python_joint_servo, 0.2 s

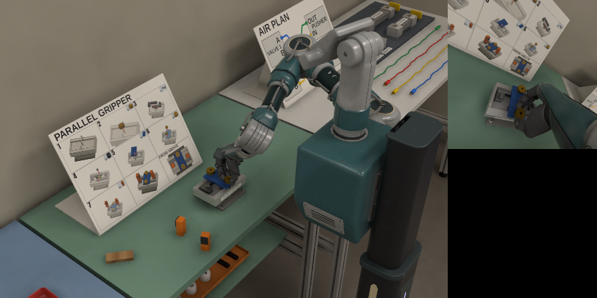R joints 96 27 -108 134 54 -97 126, 407 -21 76, -1 0 -100, 95 -30 -1, 17, tips 15 29 124, 24 61 125, 7 62 126, -10 43 56, -22 42 51. Torso joints 625. Base. Camera -444 1046 1162, 51 -63 -59, -78 -63 0
arm.servo_j([1.683, 0.479, -1.879, 2.337, 0.939, -1.695, 2.199])
arm.gripper.move(0.017)
arm.move_thumb(0.015, 0.029, 0.124)
arm.move_index(0.024, 0.061, 0.125)
arm.move_middle(0.007, 0.062, 0.126)
arm.move_ring(-0.010, 0.043, 0.056)
arm.move_little(-0.022, 0.042, 0.051)
torso.move(0.625)
base.move(0.000, 0.000, 0.000)

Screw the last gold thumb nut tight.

arm.servo_j([1.682, 0.471, -1.873, 2.327, 0.957, -1.709, 2.211])
arm.gripper.move(0.002)
arm.move_thumb(0.017, 0.050, 0.117)
arm.move_index(0.022, 0.051, 0.121)
arm.move_middle(0.006, 0.051, 0.120)
arm.move_ring(-0.010, 0.044, 0.055)
